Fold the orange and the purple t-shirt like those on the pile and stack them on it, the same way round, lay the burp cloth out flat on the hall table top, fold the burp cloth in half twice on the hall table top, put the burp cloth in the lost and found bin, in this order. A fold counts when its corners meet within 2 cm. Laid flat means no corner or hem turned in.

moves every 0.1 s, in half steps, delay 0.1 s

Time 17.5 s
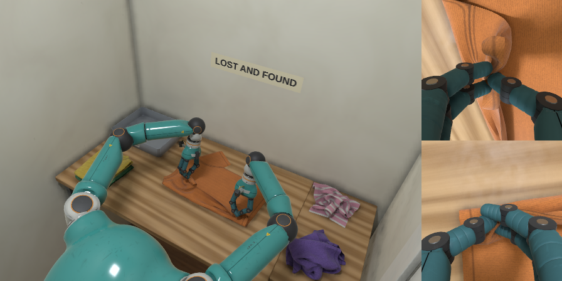C540 R532766453478593469420500560000t500497642i512497641m488508645e557713396 L481759499485597481576524560000t500504641i512493645m488493645e417708494

hold
R502500500
R503500503498500501500 L501502502498502500500
R503502503 L503506505498504500500
R505504503498500501500 L504510509498506500500
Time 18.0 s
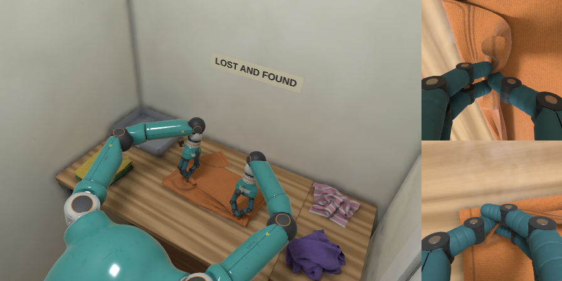C540 R532766453477592469420500560000t500497642i512497641m488508645e556714397 L481759500485597480577524559000t500504641i512493645m488493645e417708494

R507506504497500503500 L508512510496510499500
R509508506495500503500 L509516513494512501500
R508510508495500503500 L511518515494512501500
R511510507495500503500 L509518513496512499500
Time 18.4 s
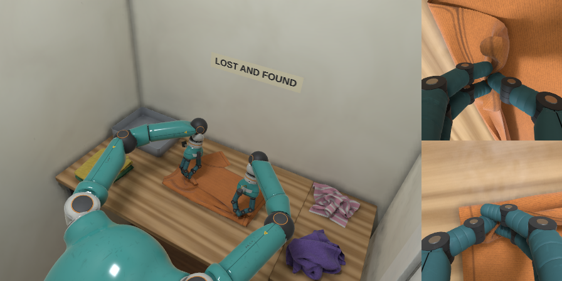C540 R534768454475590466420500560000t500497642i512497641m488508645e554715399 L483763502483596478582526551000t500504641i512493645m488493645e422711493

R509510506495500503500 L508518510496514499500
R509512506495500503500 L508520510494514501500
R509514504495500503500 L508522510494512501500
R508512502495500503500 L508522510494510501500
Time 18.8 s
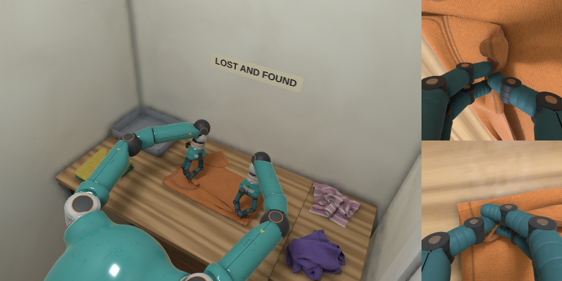C540 R536770455472588462420500560000t500497642i512497641m488509645e552717402 L485767505481595475586528542000t500504641i512493645m488493645e426714492

R506508501 L506520508494508501500
R502508500498498501500 L505516505496506501500
R502506499498500501500 L501510502498504500500
hold
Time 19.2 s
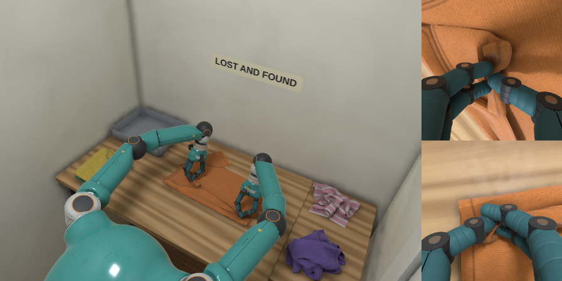C540 R537772455471587460420500560000t500497642i512497641m488509645e550719404 L486770506480594473588530536000t500504641i512493645m488493645e430716491

L500502502500502500500
R500502500
L502500500
hold
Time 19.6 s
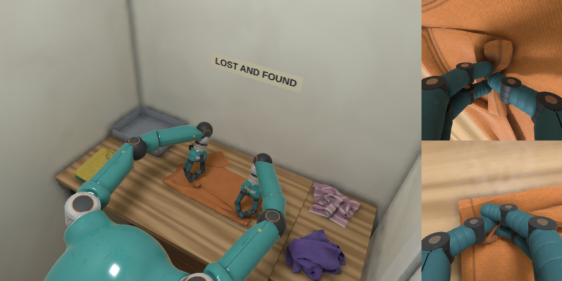C540 R537772455471587461420500560000t500497642i512497641m488509645e550719404 L486771506479594473589530536000t500504641i512493645m488493645e430716490

Rm500478490 Lt500482489i500518491m500517491
R503500497t500514491i500496497m500484493 L502498500502500499500t500487493i500513494m500513494
R505500495t500500499i500508503m500496499e505492497 L504498501505500497500t500490495i500511495m500510495
R507498496t500487503i500518505m500507501e503486495 L507498504508500494500t500495498i500506497m500506497
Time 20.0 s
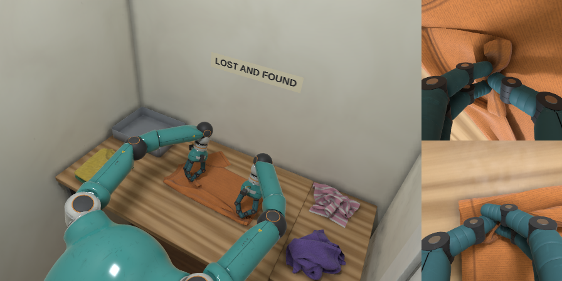C540 R538772455471587460420500560000t500496642i512499642m488509645e551718403 L487770506480595475589528536000t500505642i512493645m488493645e429716491

R509496496t500488504m500506501e503490495 L511498505511500490500t500504502i500498500m500498500
R510496494502500499500t500479504i500523504m500513501e510498492 L517498506513500491500t500515504i500488502m500488502
R508496494503500497500t500492502i500509502m500508501e511494488 L521500507513500491500t500512504i500492502m500492502
R509496496505500497500t500491500i500510500m500513500e512490486 L524496510513500491500t500514502i500489501m500488501
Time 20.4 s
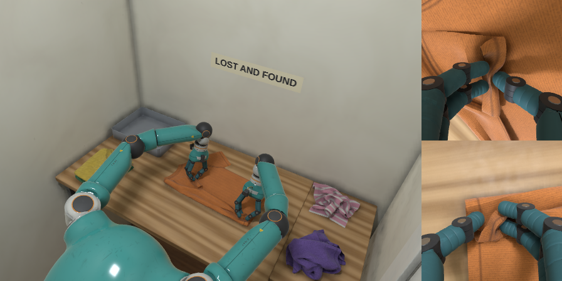C540 R540771454472588462420501560024t500479646i512519647m488519646e553716401 L490770507487598483591519538013t500515645i512485646m488485646e428715491

R506496499507498496500t500497500i500504500m500509500e512492486 L526496512512498493500t500505500i500496500m500496500
R507498498507500496500t500493500i500508500m500508500 L526500510512500493500t500506500i500494500m500494500
R507492498508500494500m500504500 L524496510513500491500t500503500
R505488495511500490500i500504500m500501500 L515494506510498492500t500503500i500496500m500496500
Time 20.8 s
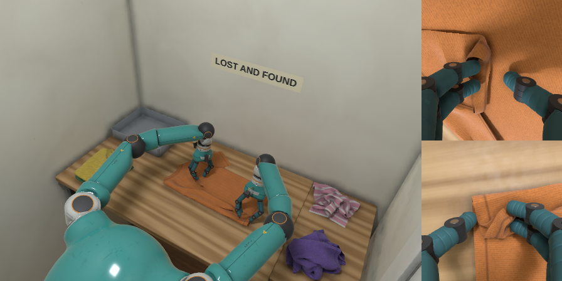C540 R541770453476591466420501560038t500473646i512526647m488529646e555715398 L496770510493599492591510540028t500523646i512478647m488479647e429714491

R504482493515500489500m500499500 L507490504508496494500t500502500m500497500
R504474491517500490500 L502482500505494497500
R504470493515500489500 L500476500503494497500t500502500i500498500
R502468492513500491500 L500474500503496497500i500499500m500499500
